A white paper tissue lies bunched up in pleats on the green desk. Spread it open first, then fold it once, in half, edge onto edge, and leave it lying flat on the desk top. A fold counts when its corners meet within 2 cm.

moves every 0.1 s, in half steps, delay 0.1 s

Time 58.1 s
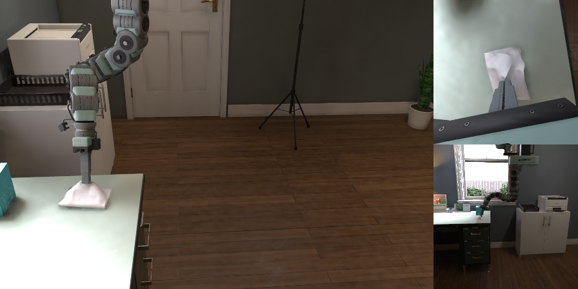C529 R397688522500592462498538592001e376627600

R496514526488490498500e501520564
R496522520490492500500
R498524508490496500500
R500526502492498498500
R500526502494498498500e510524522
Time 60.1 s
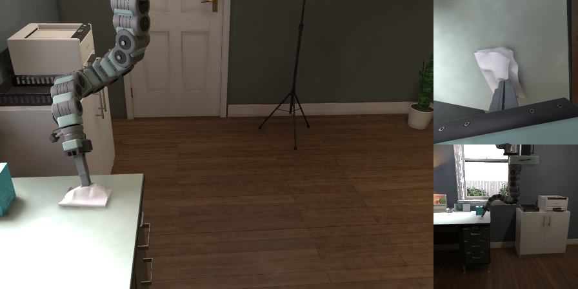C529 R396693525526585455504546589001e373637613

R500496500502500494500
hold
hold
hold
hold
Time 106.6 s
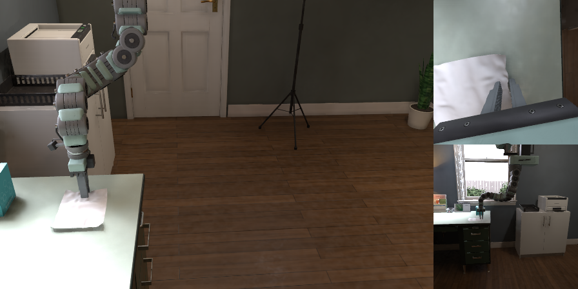C529 R395701523500600500486500599019e382626576

hold
R500500500500500500497
hold
R500500500500500500505
hold
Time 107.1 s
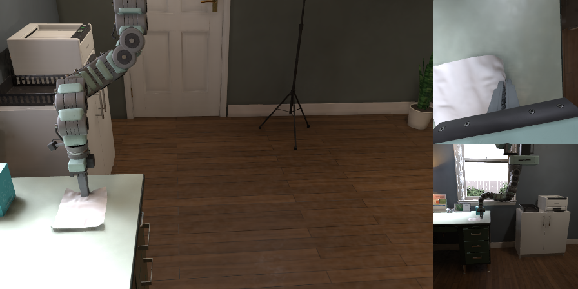C529 R394701523500600500486500599004e382626576

hold
hold
hold
hold
R500500500500500500492
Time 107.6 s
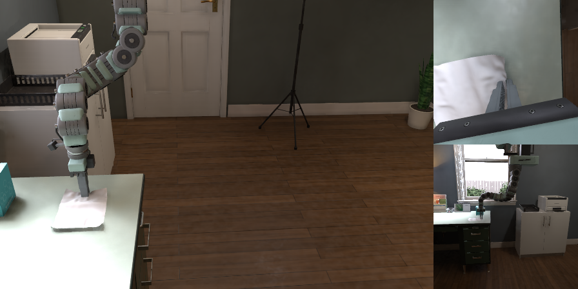C529 R394701523500600500486500599008e382626576

hold
hold
hold
hold
hold
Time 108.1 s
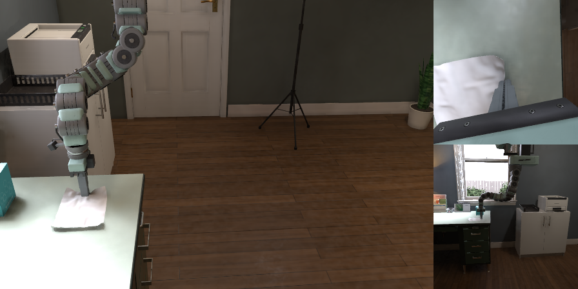C529 R394701523500600500486500599002e382626576

hold
hold
hold
hold
R502482492
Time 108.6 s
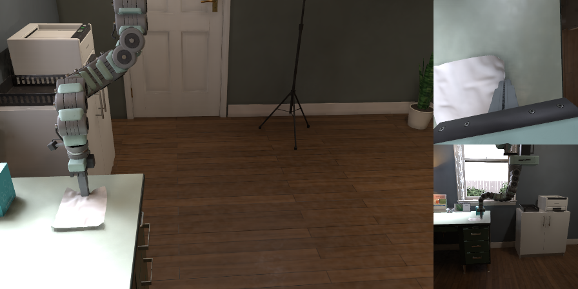C529 R394701523500600500486500599002e382626576

R502462482502500500500
R502446470
R503440466506500500500
R505440458508500502500
R507446448510500502500
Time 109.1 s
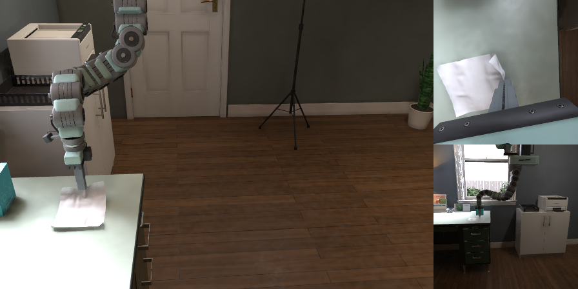C529 R395689516500600502486498599002e383621569

R509458442512500502500
R509470434510500504500e581448419
R513486430506500504500e593462417
R513502430504500504500e595472419
R511518438e591472425
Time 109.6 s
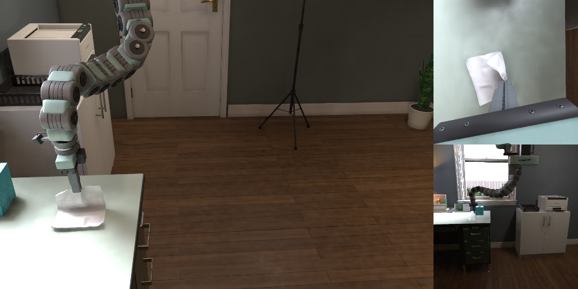C529 R397681500500599511486489598002e399609548

R511524444e575468437
R507524460e547476457
R502516472496498502500e524484476
R500510488
hold
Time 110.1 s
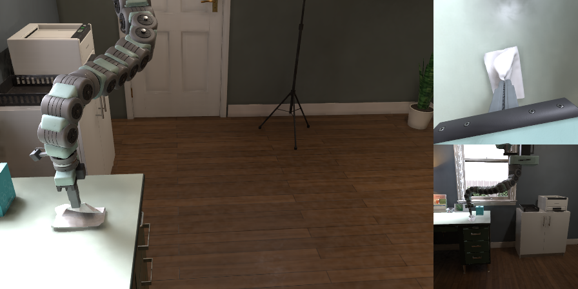C529 R399686489500599511486489598002e415602532

hold
hold
hold
R500500500
hold
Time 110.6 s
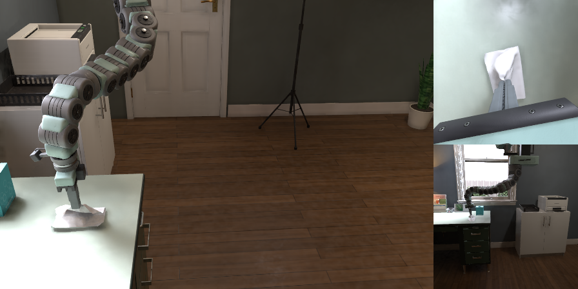C529 R399686488499599510486490598002e415602532

hold
hold
hold
hold
hold
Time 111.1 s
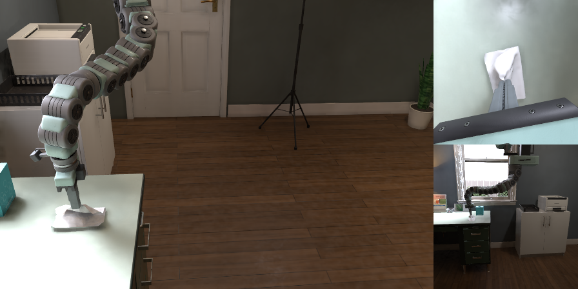C529 R399686488499599510486490598002e415602532

R500502498494500506500e520496514
R500506498486498512500
R502508496480498518500
R492504492476498520500e525524562
R488490478476498518500e487532556
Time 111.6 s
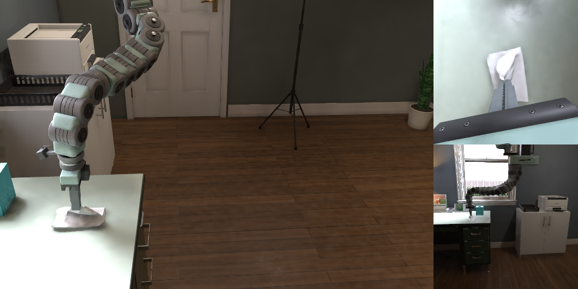C529 R399688488491600501486498599002e420603538

R494494486482498514500e453544549
R502506500488496510500e447544543
R508514508490496508500
R502510500486498510500e464530533
R498506494482498514500e465534537
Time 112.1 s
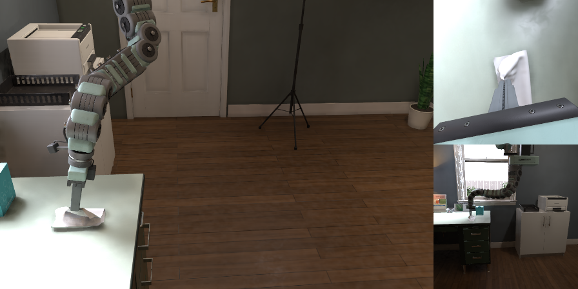C529 R399687486479597486482510598002e413612550

R500504496482496514500
R502506500486496510500
R500502498
R498500498496500502500
Re498508500
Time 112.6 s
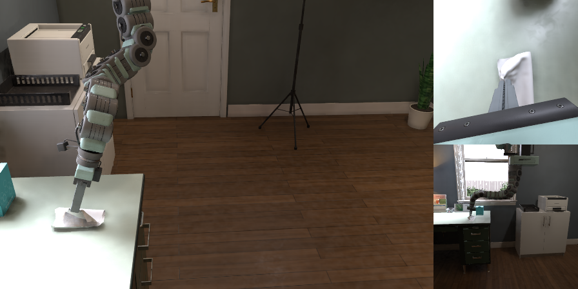C529 R399688486470592475479519596002e407617557

hold
hold
hold
hold
hold
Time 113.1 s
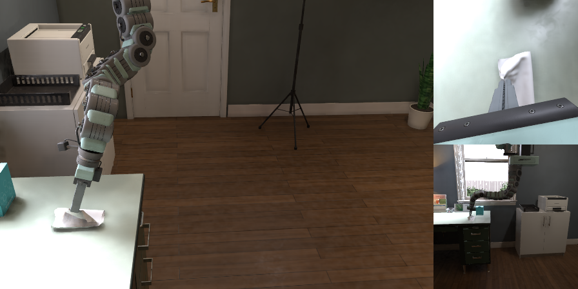C529 R399688485470592475479520596002e407618557

hold
hold
R500492514504500490500
R498484530506500480500
R493478544506500472500
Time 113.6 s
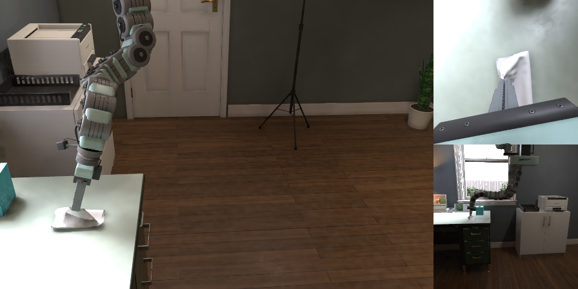C529 R399687487474593476480519596002e405618557

R495476554506500468500
R493480558501500466500
R491490560493498466500
R491502560484498472500e421552595
R493510556476498480500e444570611
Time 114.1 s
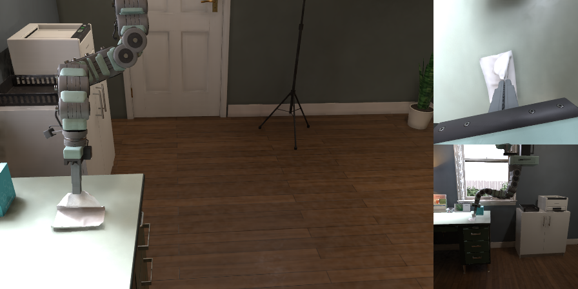C529 R397683502498597475485525596002e383614570

R497512548468498484500e464572629
R493520548464498489500e476560638
R495522540462500491500e486546636
R497524540464500493500e500544632
R499528536466498493500e514550624
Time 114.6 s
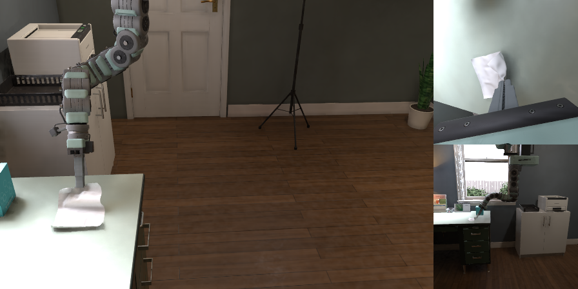C529 R395687514507586449488552585002e374629601

R497530534468498494500e518544614
R494528532468500494500e518536604
R496528530468500494500e519534594
R496524524476500496500e521530574
R496514516482500498500e519524550
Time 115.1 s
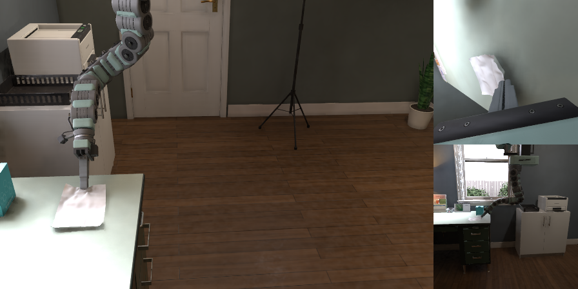C529 R394695523511569428491573568002e378640629

R498504508e512514526
Re504504510
R500500498
hold
hold
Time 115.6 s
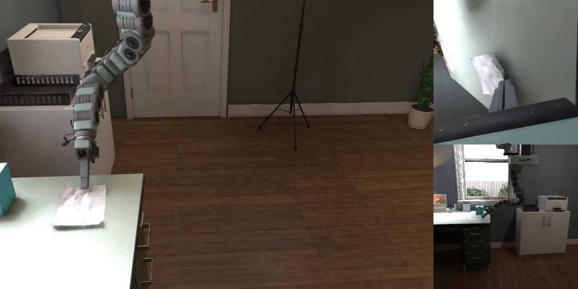C529 R394696524511564424491576564002e381643635

hold
hold
hold
hold
hold
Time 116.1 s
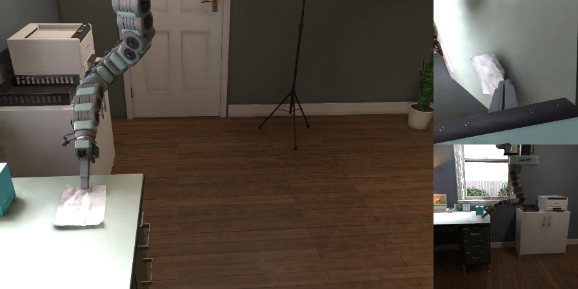C529 R394696524511564424491576564002e381643635

hold
R502490492510500502500
R504478484522500504500
R506468472530500504500
R504470472536500505500
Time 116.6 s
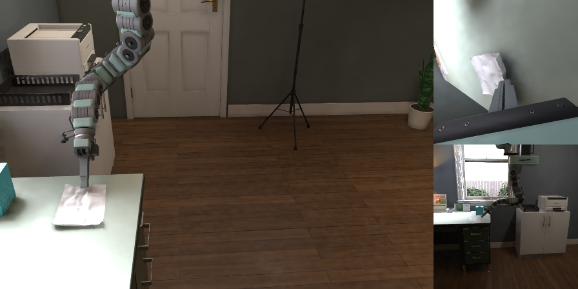C529 R395693522510572431490570571002e381642630

R504472472540500505500
R506476470542500505500
R508480470542500507500
R510482472542500507500e502452362
R510484470542500507500e502438364
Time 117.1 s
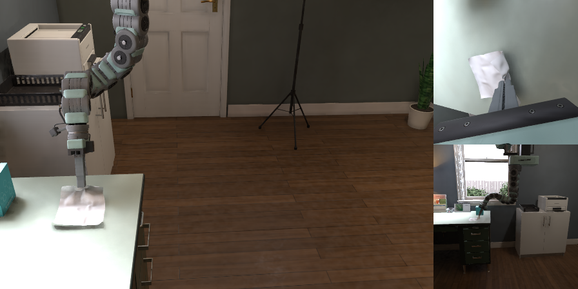C529 R396687514506591458487542590002e379635600

R507484466540500507500e510428366
R507488462540500507500e530430368
R509492460538502507500e552442375
R511496458532502508500
R511498460530500508500
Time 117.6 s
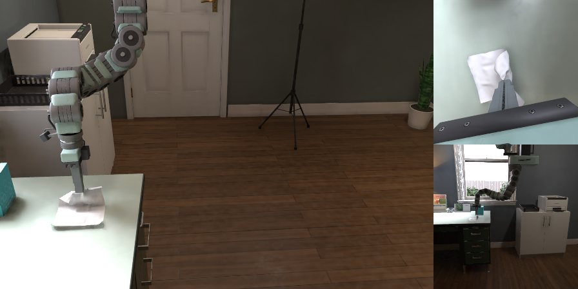C529 R397685504503600492486508599002e384619566

R513504462526500506500
R517506456518500506500
R515510458512500506500
R511508464508500504500e575464437
R508504478504498504500e551472457
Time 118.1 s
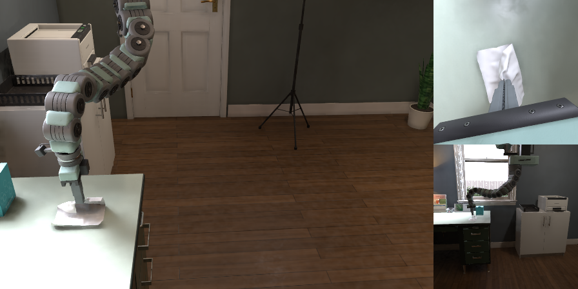C529 R401687493500599510487490599002e406610541

R504502492e526486484
hold
hold
hold
hold
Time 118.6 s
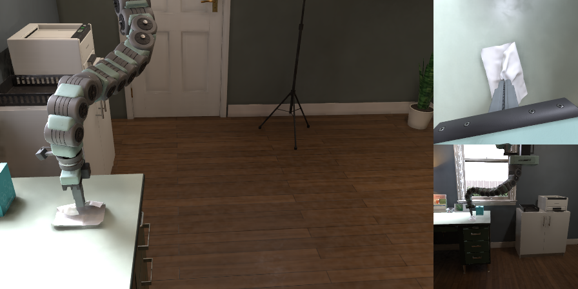C529 R402687492498599512486488598002e413607536

hold
hold
hold
hold
hold
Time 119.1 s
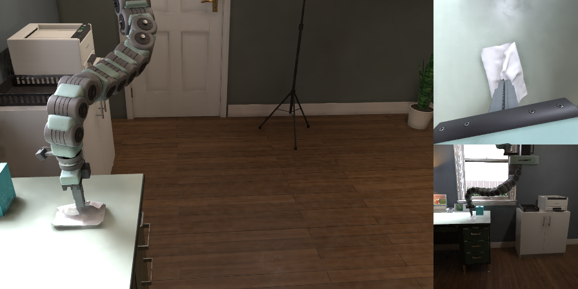C529 R402687492498599512486488598002e413607536

hold
hold
hold
hold
hold
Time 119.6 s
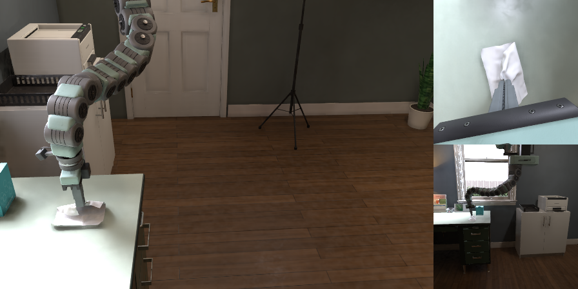C529 R402687492499599512486488598002e413607536

hold
hold
hold
hold
hold
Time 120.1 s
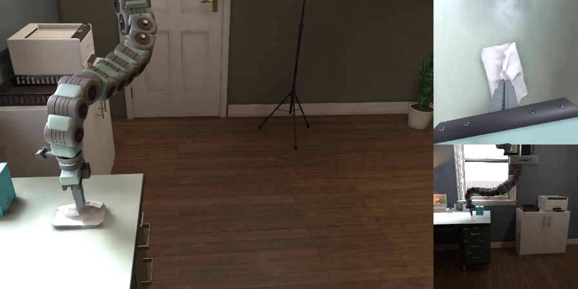C529 R402687492499599512486488598002e413607536

hold
R500508512496500498500e494506524
R498512522490500498500
R494510528486502498500
R492502524484500498500e429524575
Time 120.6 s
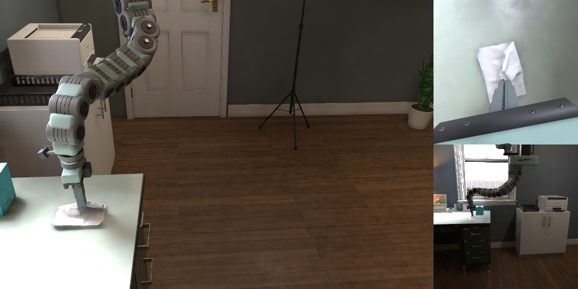C529 R401689495499600507486493599002e411608541

R496504526484500498500e417526573
R497506534482500496500e407524577
R495506538478500494500e403520587
R491504542476500492500e407520595
R489502544472500490500e412522607
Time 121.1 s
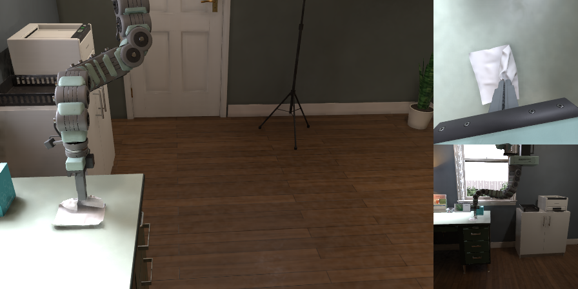C529 R400689502499600491486508599002e391614562

R489500540466500491500e424526617
R485504542464500491500e438534625
R485504538462500489500e452542633
R486504532458500489500e472556638
R486508530458500491500e492564640
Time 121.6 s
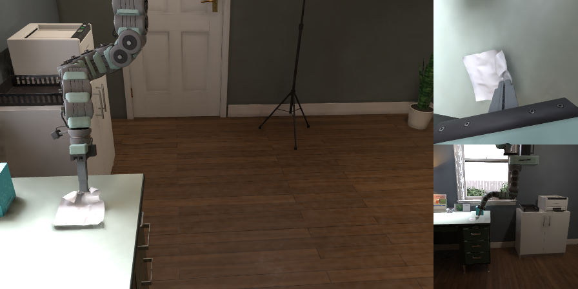C529 R397690515505592461487540591002e374621592

R486508528458500493500e508562634
R484510528458500493500e518556632
R484514530460500493500e524552624
R484518528464500495500e530550608
R486516522472502496500e525538580
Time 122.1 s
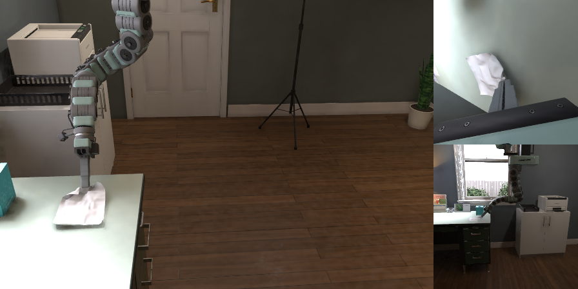C529 R396694524511573433490568572002e376636625

R486510514480502498500e519524554
R490502504488502500500e510512528
hold
hold
hold
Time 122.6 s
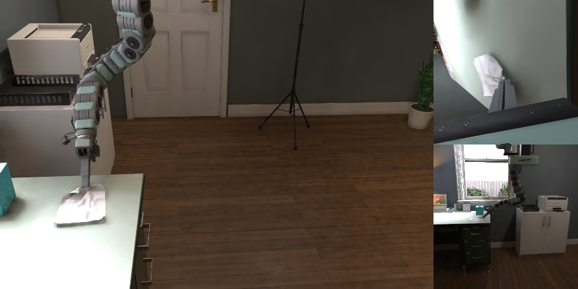C529 R394696527511565424491576564002e380641637

R498500500
hold
hold
hold
hold
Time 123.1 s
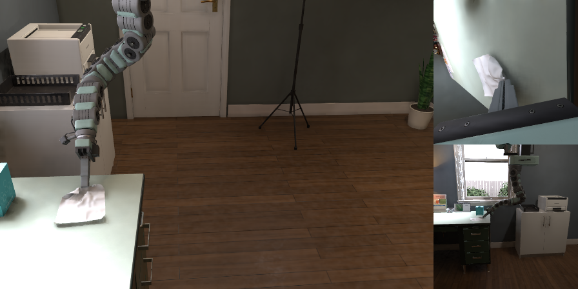C529 R394696527511564424491576564002e380641637

hold
hold
hold
hold
R500500500500500500515
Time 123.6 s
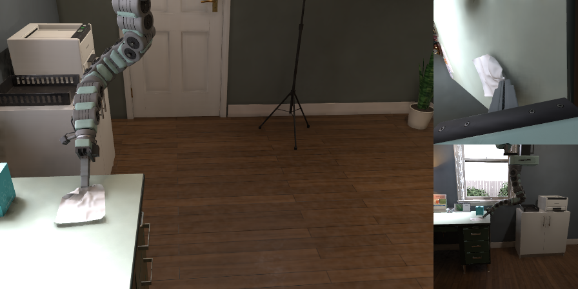C529 R394696527511564424491576564002e380641637

hold
hold
hold
hold
R500494506e506502508
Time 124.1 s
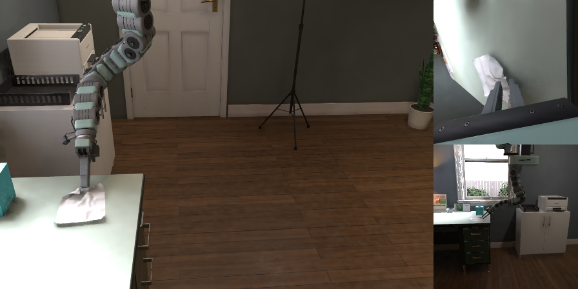C529 R394696527511565424491576564017e380641637

R498486518e514502520
R498472524506500502500e510488516
R496460522516500502500e500474498
R496454510526498504500
R498456498536498503500
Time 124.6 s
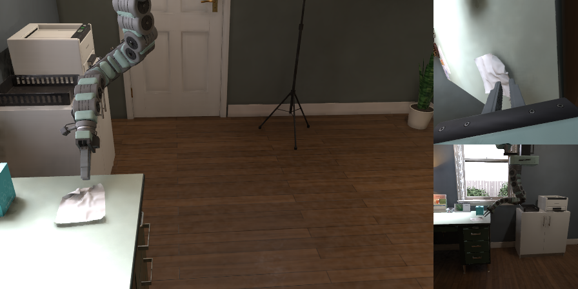C529 R393689531510570429491572569017e382639640

R500468484544498505500e458464377
R500482470550500507500e460462341
R503492464554500507500e469454320
R507494466554500507500e481442318
R508492470546500507500e494438348
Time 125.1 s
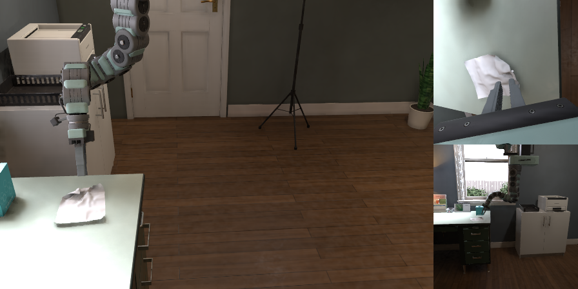C529 R393684526506592462487538592017e374630609

R508492478534500507500e504446388
R506494490520500506500e507464434
R502496496
R500500500504502500500
hold
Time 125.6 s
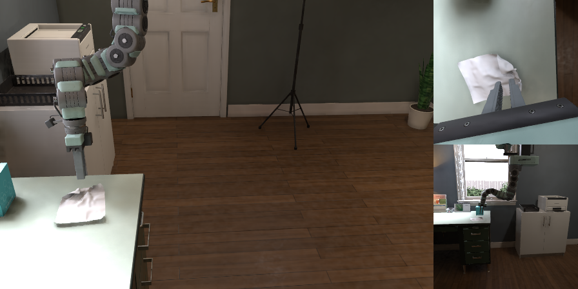C529 R394683522503598482486518597017e373619585

hold
R502506492504518502496
R504514484510536502492
R510520478516550502500e535496443
R508522476518558504483e543488431
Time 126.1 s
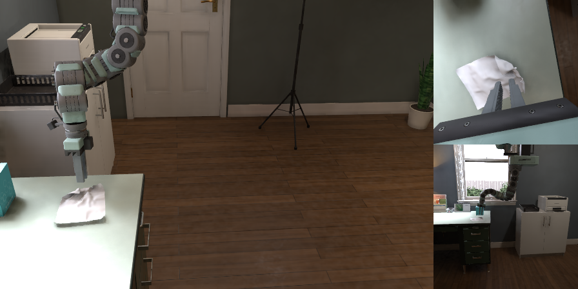C529 R395684520501599486499514599017e376620581

R508520474518562506500
R510520474516560506500
R508524478514550508500
R504530486512540508500
R498532494508530510500
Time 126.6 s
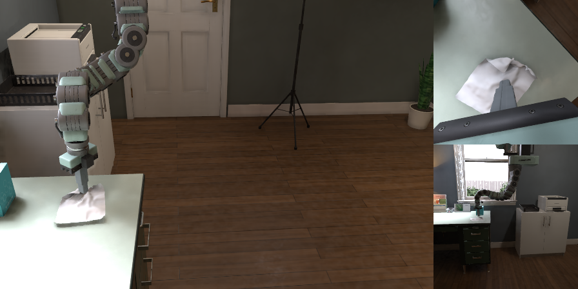C529 R397692513495600505551498586000e388620564

R494530498504520510500
R490522506502512508500
R484512512500506504500
R478506516
R474502518
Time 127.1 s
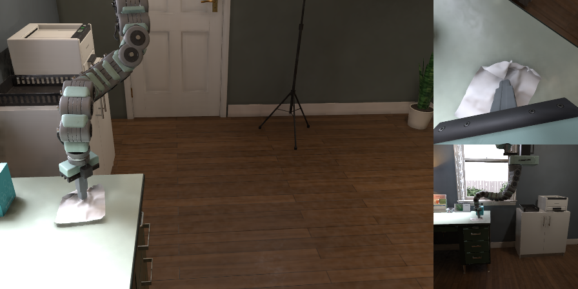C529 R394698515490599510562499578000e394623561

R474500520
R476502522
R476504522500502500500
R476502520
R480500516
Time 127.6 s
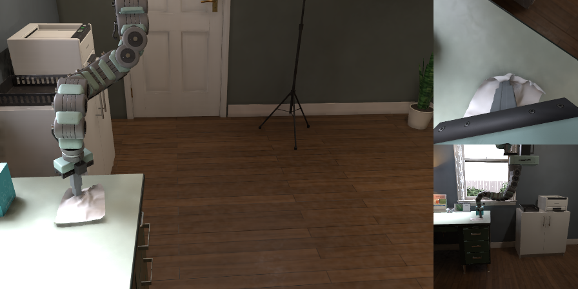C529 R388698520490599509563499578000e387623567

R488500510
R496500504
hold
hold
R500500500
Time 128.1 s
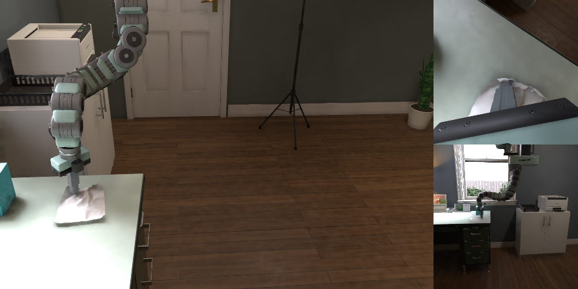C529 R386698522490599509563499578000e384623569

R494502504
R488502508
R484502514
R482502516
R480502516
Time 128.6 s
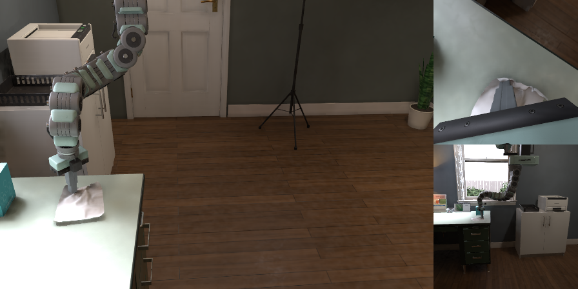C529 R383698524490599509563499578000e383623571

R480504514498500496500
R482504514496500494500
R482504516494500494500
R486504514496500494500
R490504510498500496500
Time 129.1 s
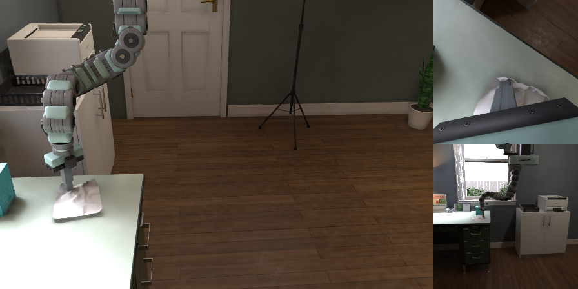C529 R379699528494600506563500578000e377623577

R496500502498500498500
hold
hold
hold
R500500500502478500500
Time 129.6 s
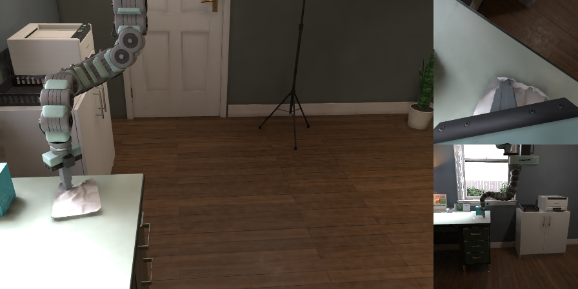C529 R378699529495600505563499578000e375624580

R502500500504456498500
R502498498506440498500
R502498498506432498500
R502498498508426498500
R502498500508426496500
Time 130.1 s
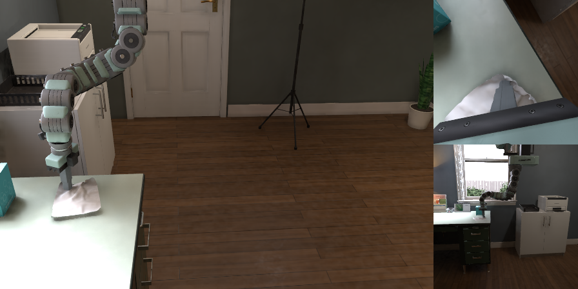C529 R378699529494600506521495598000e376623578

R504496498508426496500
R502498498508426498500
R502498498506424498500e508504494
R502498498506426498500e508510496
R500500500508430498500
